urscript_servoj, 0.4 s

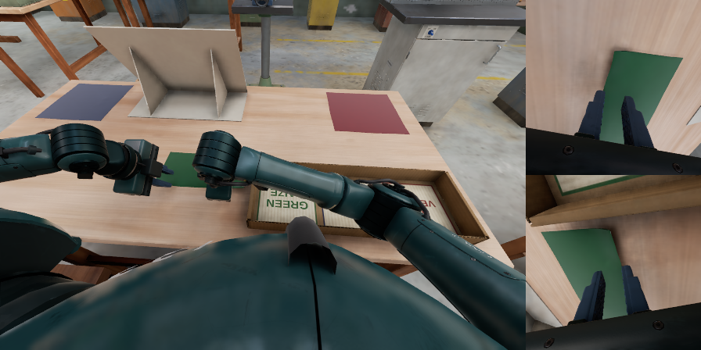R joints 55 -8 -76 98 -148 99 171, 376 161 39, 39 22 -89, -90 -9 -42, 22. L joints 40 90 -58 139 58 -58 -29, 362 308 39, 43 -10 -90, 90 9 42, 22. Torso joints 362. Base. Head 10 52. Camera 103 13 443, 61 11 -79, 17 -98 0
servoj([0.9660, -0.1333, -1.3197, 1.7177, -2.5850, 1.7226, 2.9795]) # right
rq_move(203) # right
servoj([0.6929, 1.5739, -1.0039, 2.4188, 1.0156, -1.0168, -0.5137]) # left
rq_move(203) # left
set_torso([0.362])
set_base([0.000, 0.000, 0.0000])
set_head([0.1751, 0.9074])

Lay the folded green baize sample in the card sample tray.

servoj([0.9722, -0.1617, -1.2444, 1.6938, -2.4714, 1.7933, 2.9606]) # right
servoj([0.7461, 1.5570, -0.9453, 2.3927, 1.2347, -1.1508, -0.6023]) # left
set_base([0.000, 0.000, 0.0001])
set_head([0.1728, 0.9067])
